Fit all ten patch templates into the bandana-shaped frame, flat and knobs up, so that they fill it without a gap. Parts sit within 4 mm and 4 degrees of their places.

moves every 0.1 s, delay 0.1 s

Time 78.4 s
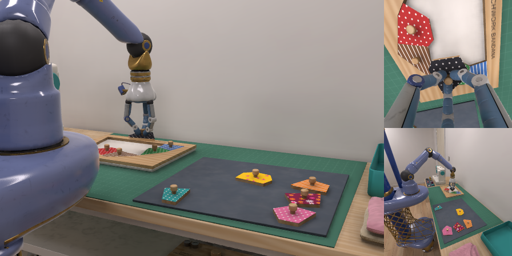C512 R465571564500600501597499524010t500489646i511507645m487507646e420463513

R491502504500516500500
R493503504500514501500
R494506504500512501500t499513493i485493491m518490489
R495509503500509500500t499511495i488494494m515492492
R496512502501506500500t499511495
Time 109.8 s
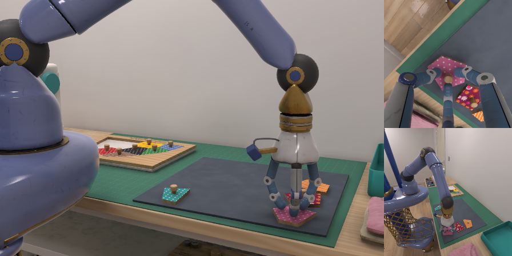C512 R552583445501600500514500599025t500479646i517510647m482510647e495464461

Rt500504500i496498500m504497500
Rt500504500i495498500m504498500
Rt500504500i496498500m505498500
Rt500504500i496498500m505498500
Rt500504500i495497500m502499500
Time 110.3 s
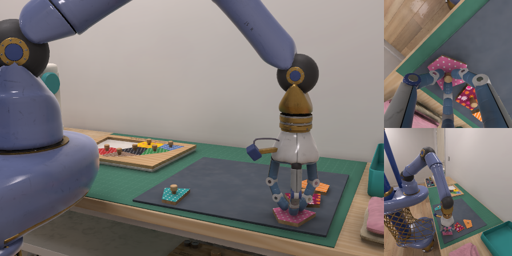C512 R552583445501600500514500599014t500485647i513507647m487507647e495464461

Rt500502500i500500499m500500499
Rt500505497i492495495m509495495
Rt500510494i485491490m516491490
Rt500510494
Rt500510495m514492492
Ri486493492
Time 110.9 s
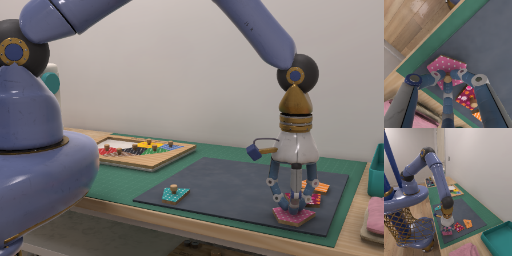C512 R552583445501600500514500599011t500486645i511506646m489506646e495464461

hold
hold
R500493500
R500486502
R495480507500496500500
R489479513500491501500
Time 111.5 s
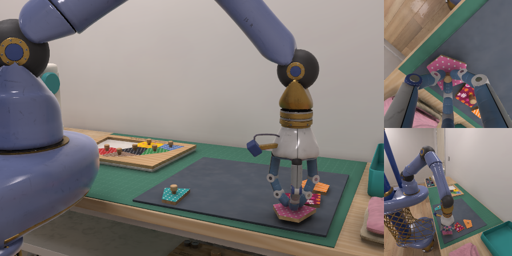C512 R552579445501600500513500599011t500486645i511506646m489506646e493460462

R483482521500487501500
R479487527500484500500t500510495i485492491m515492491
R477492531500482500500t500511495i484491491m516491491e481485513
R475495535500482501500
R473497537500482501500
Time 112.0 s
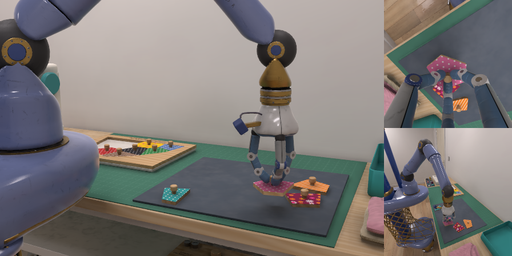C512 R542572459501600500486500599010t500486646i511506646m489506646e483451467

R470498536500482500500
R469497536500483500500
R470496538500484501500
R470497538500484501500
R467499539500483501500
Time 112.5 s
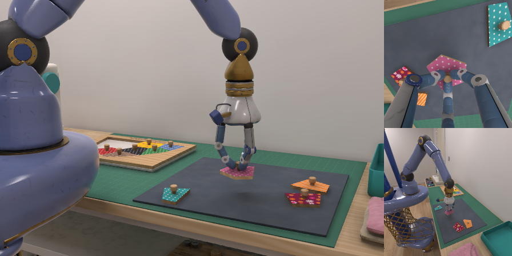C512 R526570479501600500455500589010t500486646i511506646m489506646e472445473

R467499539500483501500
R469498540500484500500
R470499539500484500500e482497515
R470500538500484501500
R470500538501484501500
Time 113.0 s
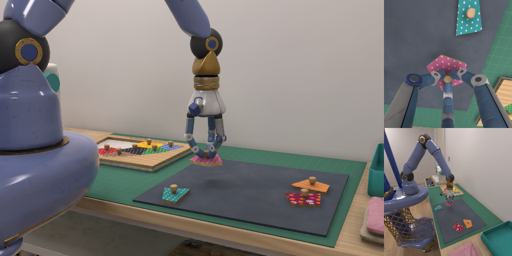C512 R509570500501600500430501571010t500486646i511506646m489506646e463443480

R470499539501483500500i484492490m516492491
R469499538500483500500
R469499538500483500500
R470499538500483501500
R470500539501483501500e486505516
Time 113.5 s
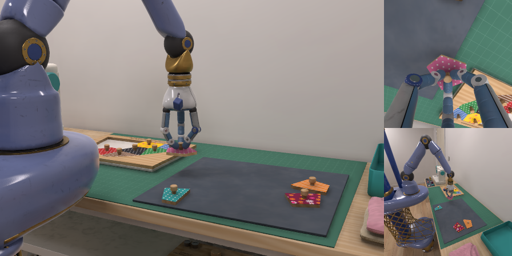C512 R493570521500600500411500546010t500486646i511506646m489506646e455443487

R471501539501483500500
R471501539500483500500
R471500539500483500500
R472500539501484500500
R472500537501483500500
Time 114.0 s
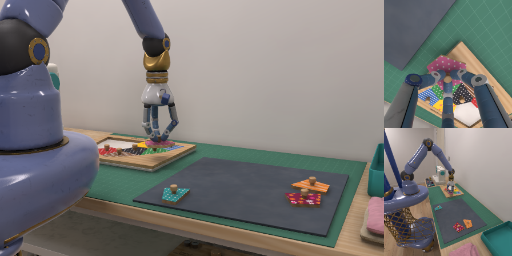C512 R478570542500600500401500516010t500486646i511506646m489506646e448448496

R471502536501483500500
R471501537501483501500t500512494i483492490m517491490
R471500538501483501500
R471501537500482500500t500513493i482491489m518490489
R471502535501482500500t500515492i480490487m519489487
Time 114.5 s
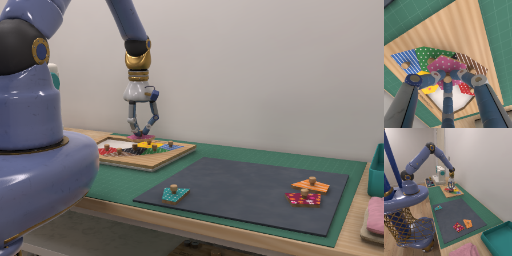C512 R462570563499600500401499483010t500486646i511506646m489506646e444455505

R476503530501484500500
R482504525501487500500
R486507520501489500500e493514512
R489509515501491500500
R492512509501494500500
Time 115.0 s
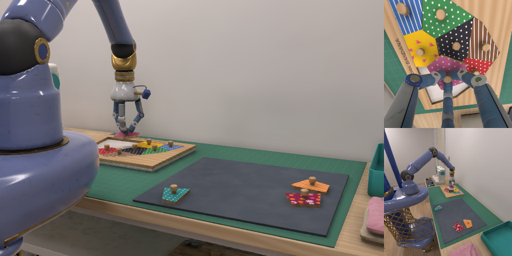C512 R451573577500600500409500458010t500487646i511506646m489506646e440463512

R496513505501497500500
R499511502
R500507500
R500505499
R500503500
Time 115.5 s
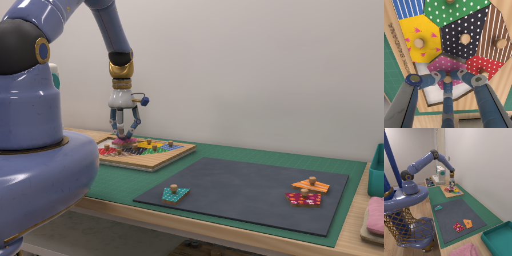C512 R450579579500600501411500454010t500487646i511507646m489506646e441467515

R500501500
hold
hold
R499500500500498501500
R499500499500496501500
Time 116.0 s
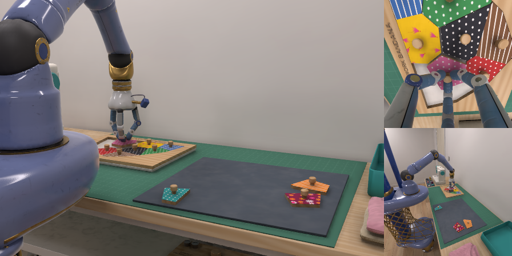C512 R450579579499600501412500453010t500487646i511507646m489506646e441467515

R500500499
R500500500
R499502501
R499503500
R500504500
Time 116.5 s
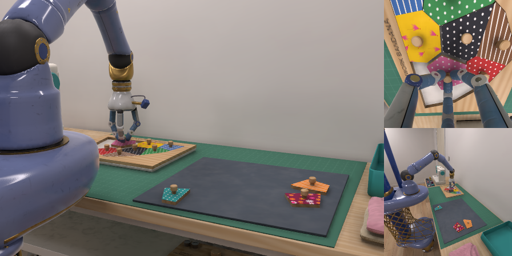C512 R449580579499600501413499451010t500487646i511507646m489506646e441467515

R500504500
R500504501
R500503500
R500502499
R500501498
